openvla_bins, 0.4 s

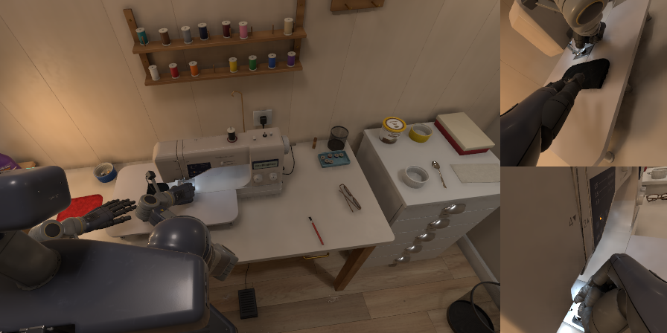R -268 82 1139, -16 -7 99, 96 -23 14, 0, tips 21 44 80, 18 48 125, 6 44 74, -10 40 66, -22 38 60. L -493 226 1016, 9 51 85, -60 71 -36, 29, tips 56 -104 74, 27 -144 97, 4 -153 101, -18 -145 98, -40 -123 85. Base. Camera 1749, -4 -64 -77

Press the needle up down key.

128 130 129 128 128 128 0 128 128 128 128 128 128 128 128 128 128 128 128 128 128 128 128 128 128 128 128 128 78 128 128 128 128 128 128 128 128 128 128 128 128 128 128 128 128 128 128
